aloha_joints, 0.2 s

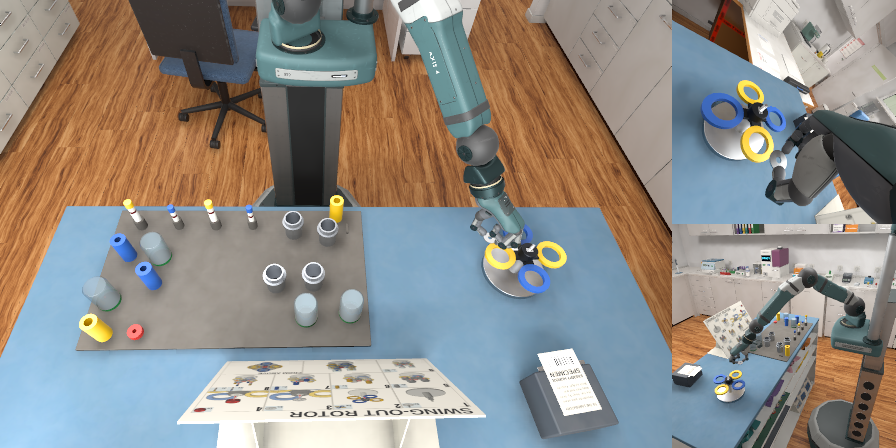R joints -38 51 84 7 -9, 587 429 132, 8 -6 -99, 70 72 1, 13, tips 16 24 107, 18 60 108, 6 45 64. Torso joints 748. Base. Camera 1039 51 862, -56 5 -83, 2 100 4
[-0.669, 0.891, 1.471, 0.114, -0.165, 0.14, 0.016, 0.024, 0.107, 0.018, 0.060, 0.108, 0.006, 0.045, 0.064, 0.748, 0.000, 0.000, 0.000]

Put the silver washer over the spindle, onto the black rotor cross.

[-0.724, 0.993, 1.265, 0.218, -0.163, 0.00, 0.016, 0.027, 0.106, 0.019, 0.055, 0.106, 0.006, 0.045, 0.064, 0.748, 0.000, 0.000, 0.000]
